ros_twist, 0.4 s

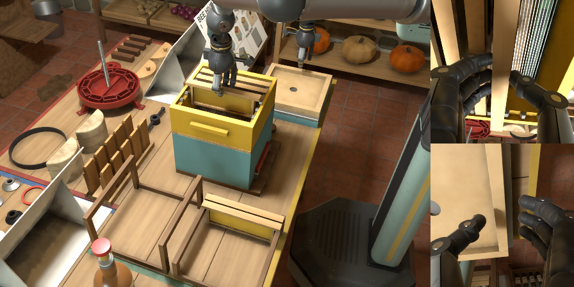R 372 -365 115, -2 -6 -100, -9 -99 6, 41, tips 0 -30 145, 23 29 146, 0 29 147, -23 29 147. L 566 182 316, -1 -6 -100, 9 99 -6, 16, tips 0 16 144, 23 -18 146, 0 -18 146, -23 -18 146. Base. Camera 285 1189 1084, 21 -69 -69, -96 -28 -1

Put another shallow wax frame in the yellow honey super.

right_twist: {linear: {x: 0.000, y: 0.000, z: 0.000}, angular: {x: 0.00, y: 0.00, z: 0.00}}
right_gripper: {position: 0.042}
right_thumb: {thumb_x: 0.000, thumb_y: 0.000, thumb_z: 0.000}
right_index: {index_x: 0.000, index_y: 0.000, index_z: 0.000}
right_middle: {middle_x: 0.000, middle_y: 0.000, middle_z: 0.000}
right_ring: {ring_x: 0.000, ring_y: 0.000, ring_z: 0.000}
left_twist: {linear: {x: -0.002, y: 0.000, z: -0.050}, angular: {x: 0.00, y: 0.00, z: 0.00}}
left_gripper: {position: 0.018}
left_thumb: {thumb_x: 0.000, thumb_y: 0.045, thumb_z: 0.017}
left_index: {index_x: 0.000, index_y: -0.032, index_z: 0.010}
left_middle: {middle_x: 0.000, middle_y: -0.029, middle_z: 0.009}
left_ring: {ring_x: 0.000, ring_y: -0.029, ring_z: 0.009}
cmd_vel: {linear: {x: 0.000, y: 0.000}, angular: {z: 0.000}}
